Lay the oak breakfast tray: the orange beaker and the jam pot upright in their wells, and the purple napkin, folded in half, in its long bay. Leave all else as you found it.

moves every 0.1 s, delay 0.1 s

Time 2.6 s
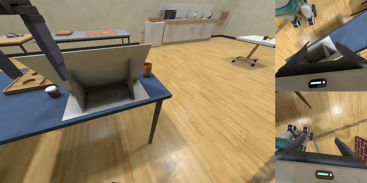C542 R601541276499600500600501495128e626500209 L436533301499600501400498507128e389482245

hold
R500498500 L500498500
R500493500e500493500 L500493500e500493500
R500487500e500487500 L500487500e500486500
R500481500e500481500 L500481500e500481500
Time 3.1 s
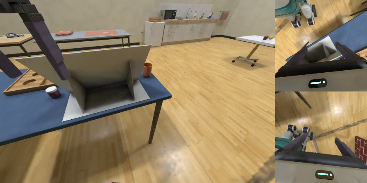C542 R601541276499600500600501495128e626501209 L436533301499600501400499507128e389483245

R500477500e499478500 L500477500e501479500
R500475500e499477500 L500475500e501478500
R500476500e499478500 L500476500e501478500
R500478500e499479500 L500478500e501479500
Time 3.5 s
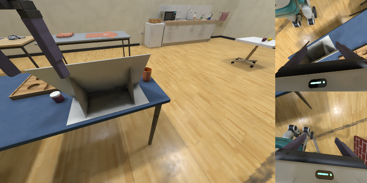C542 R601539276499600500600501495128e625500209 L436532301499600502400499507128e389483245

R500481500e500481500 L500481500e500481500
R500482500e500481500 L500482500e500481500
R500482500e501481500 L500482500e499481500
R500480500e500480500 L500480500e500480500
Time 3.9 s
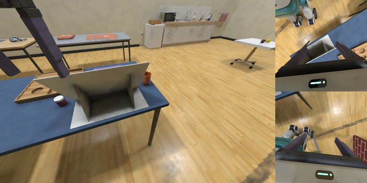C542 R601539276499600500600501495128e625500209 L436531301499600501400499507128e389482245

R500480500e500480500 L500480500e500480500
R500481500e500480500 L500481500e499480500
R500480500e500480500 L500481500e499480500
R500479500e500480500 L500480500e500480500
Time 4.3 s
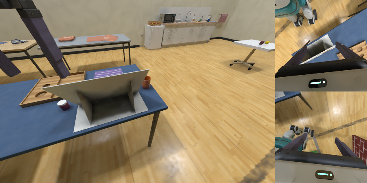C542 R601540276499600500600501495128e625500209 L436532301499600501400499507128e389483245

R500481500e500480500 L500481500e500480500
R500485500e502483500 L500485500e498481500
R500491500e502489500 L500491500e498486500
hold
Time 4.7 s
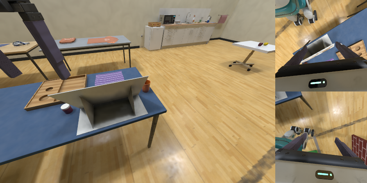C542 R601541276499600500600501495128e626501209 L436533301499600501400498507128e389483245

hold
hold
hold
hold
B500500499
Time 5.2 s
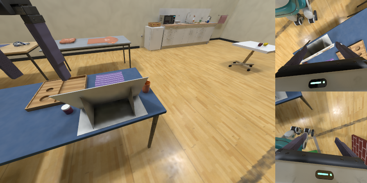C542 R601541276499600500600501495128e626500209 L436533301499600501400499507128e389482245

B501500494
B503500487
B506500479
B508500471
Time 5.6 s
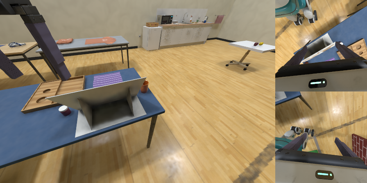C542 R601541276499600500600501495128e626500209 L436533301499600502400499507128e389482245

R501500500 B509500464
B510499457
L501499500 B512499451
B514499444
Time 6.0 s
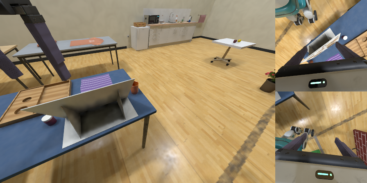C542 R601541276499600500600501495128e626500211 L436533301499600501400499507128e388482242

B515499439
R500500500 B516499434
L501500500 B517499429
B518499425
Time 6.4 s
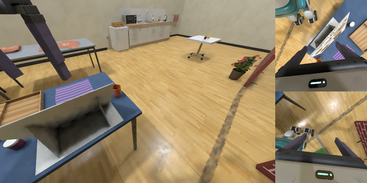C542 R601541276498600500600502495128e626500211 L436533301499600501400498507128e388482241

B519499423
B520499421
R500500499 B520499419
B520498417
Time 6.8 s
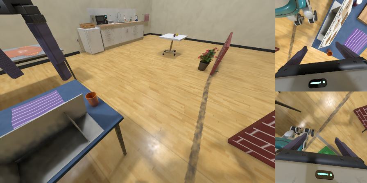C542 R601541276498600500600502495128e626500212 L437533301499600501400498507128e388482241

B520498417
B520498418
B520499420
B520499422
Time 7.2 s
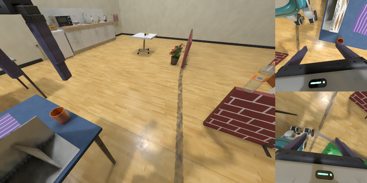C542 R601541276498600500600502495128e626501209 L437533301498600501400498507128e389482245

B519499424
B518499428
B516499432
B515499437
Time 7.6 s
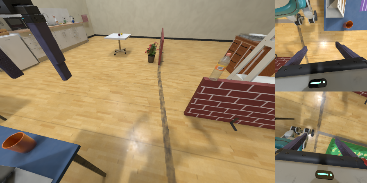C542 R601541276498600500600502495128e626501209 L437533301498600501400498507128e389482245

B514499442
B513499448
R500500501 B511499455
L499500499 B510500462
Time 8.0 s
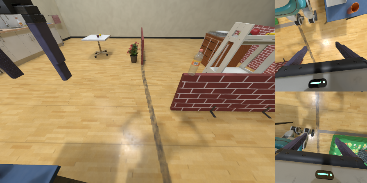C542 R601541276498600500600502495128e626501210 L437533301498600501400498507128e389482242

B508500468
B506500475
B504500484
R499500500 B502500492
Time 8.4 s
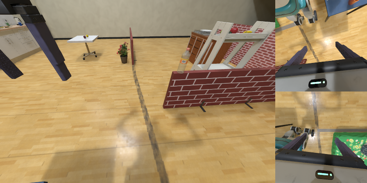C542 R601541276498600500600502495128e626500209 L436533301498600501400498507128e389482244

L499500500
hold
hold
hold
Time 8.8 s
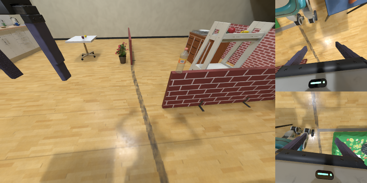C542 R601541276499600500600501495128e626500209 L436533301499600501400499507128e389482245

B501500501
B508500507
B522500518
B538501531
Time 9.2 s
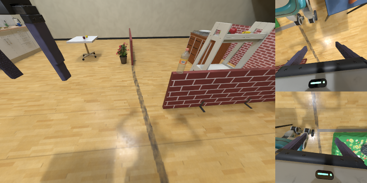C541 R601541277499600501600501495128e626500210 L436533301499600502400498507128e389482246

L499502504 B550502541
R499501504 B556502546
B556502546
B551502543
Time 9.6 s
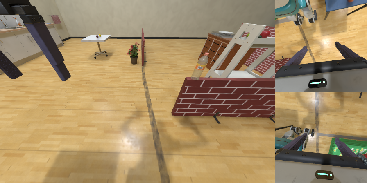C542 R600541277499600500600501495128e626500209 L436533301499600501400499507128e389482244

B542502535
B529501524
R500499497 B513501512
R501499496 L501499497 B503500504
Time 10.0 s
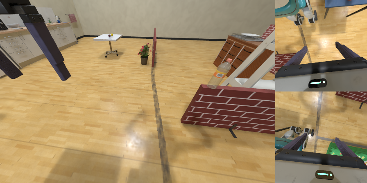C542 R600541276499600499600501495128e626499208 L436534301499600501400499507128e389482244

B504500505
B511500510
B518500516
B524500520
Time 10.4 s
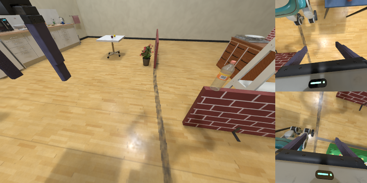C542 R601541276499600500600501495128e626500208 L436533301499600502400498507128e389482245

B529501525
B534501530
R499500502 L499500501 B539501534
B544501538
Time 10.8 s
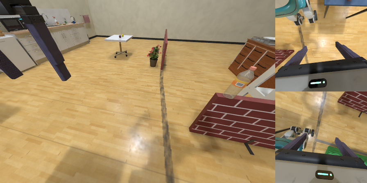C542 R601541277499600500600501495128e626500209 L436533301499600502400499507128e389482245

B548502542
B551502545
B555503548
B558503552
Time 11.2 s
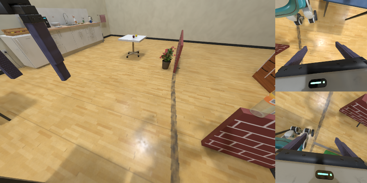C542 R600541277499600500600501495128e625500204 L436533301499600502400499507128e389482244

B562503555
R499500501 B565503557
B567504559
B569504561
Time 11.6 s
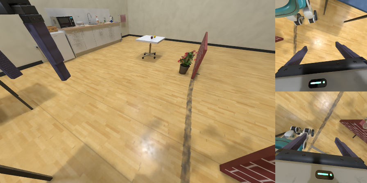C542 R600541277498600500600502495128e625500203 L436533301499600502400499507128e389482243

B570504563
B572504564
B573505565
B573505565
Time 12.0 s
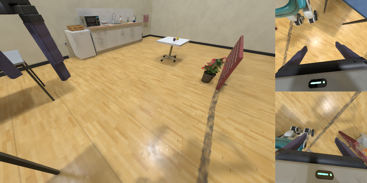C542 R600541277498600500600502495128e625500202 L436533301499600502400499507128e389482243

B573504565
L499500499 B573504564
B572504564
B571504563
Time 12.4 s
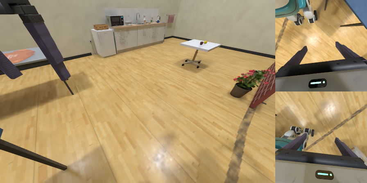C542 R600541277498600500600502495128e625499209 L436533301499600502400499507128e388482244

B569504561
B567504559
B565503558
B562503555
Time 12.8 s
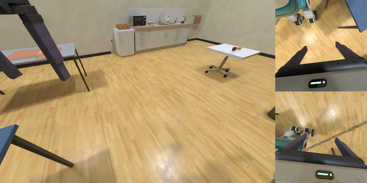C542 R600541277499600500600501495128e626500209 L436533301499600501400499507128e389482244

B559503552
B555503549
B552502546
B548502542
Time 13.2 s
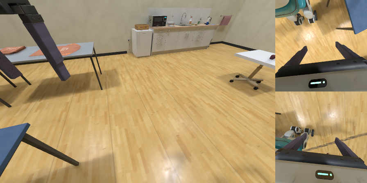C542 R600541277499600500600501495128e625499204 L436533301499600501400499507128e389482243

B543501538
R500500499 L500500500 B538501534
B533501530
B529501525
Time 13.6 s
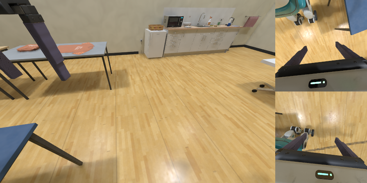C542 R600541277499600500600501495128e626500209 L436533301499600501400499507128e389482245

B524500521
B518500516
R501500498 L501500499 B512500511
B507500506
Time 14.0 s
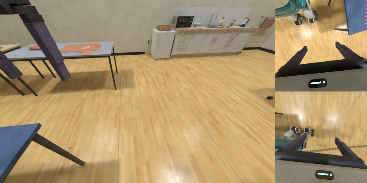C542 R601541276499600500600501495128e626500209 L436533301499600501400499507128e389482244

hold
B503500502
B506500504
L500500501 B509500507
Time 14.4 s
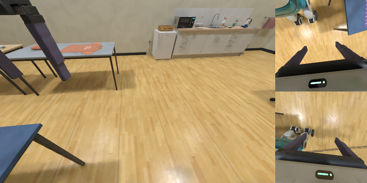C542 R601541276499600500600501495128e626500209 L436533301499600502400499507128e389482245

B513500509
B516500512
B520500514
B523501516
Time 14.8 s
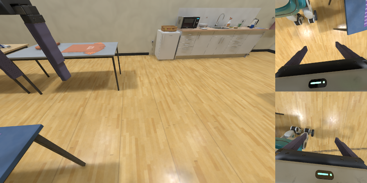C542 R601541276499600500600501495128e626500207 L436533301499600502400498507128e389482245

B526501518
B529500521
B532500523
R500500501 L500500500 B535501525
